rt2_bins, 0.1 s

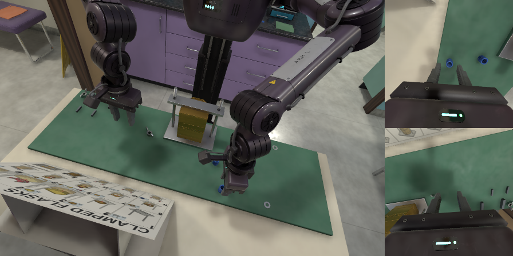R 514 -198 982, 0 0 -100, -9 -100 0, 40. L 603 147 925, 1 0 -100, -99 -17 -1, 40. Base. Camera 873 47 1466, -63 -6 -77, -24 96 12

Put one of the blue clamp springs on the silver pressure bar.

0 128 128 128 128 128 128 162 128 128 125 128 128 128 163 128 128 128
